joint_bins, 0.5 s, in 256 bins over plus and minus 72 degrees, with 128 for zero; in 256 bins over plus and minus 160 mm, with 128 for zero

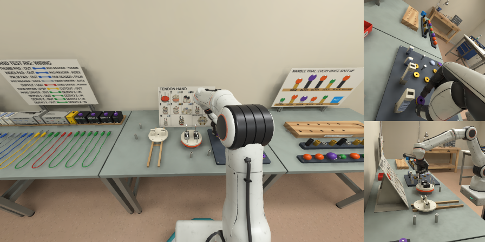R joints -5 26 87 -65 104 92, 615 -77 43, 0 0 -100, -36 -93 0, 9, tips 22 44 177, 22 86 179, 9 62 98, -14 57 87, -30 57 78. Torso joints 358. Base. Camera 28 158 620, 78 1 -62, 1 -100 0

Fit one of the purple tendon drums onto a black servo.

128 127 127 127 130 127 0 128 127 128 128 129 128 128 129 125 127 130 125 127 129 126 128 128 128 128
